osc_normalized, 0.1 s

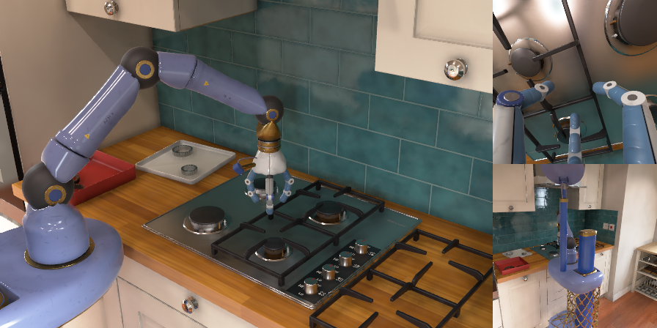R 536 -245 84, -1 0 -100, 76 65 0, 66, tips 0 -43 147, 34 20 147, -34 20 147. Base. Camera -596 -1206 882, 67 61 -42, 66 -75 -3

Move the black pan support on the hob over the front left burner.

[0.061, -0.110, -0.003, 0.000, -0.001, 0.036, 0.15, 0.000, 0.019, -0.001, 0.000, 0.000, 0.000, 0.000, 0.000, 0.000, 0.000, 0.000, 0.000]
